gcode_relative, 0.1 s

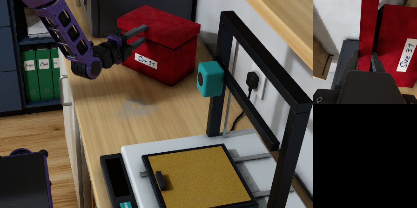R 626 115 157, 79 61 0, 1 0 -100, 29. Camera 285 -1220 880, 23 78 -58, 97 -26 4

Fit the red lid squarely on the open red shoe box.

G91 G1 X1.7 Y1.6 Z-1.9 A0.0 B0.0 C0.0 S0.0
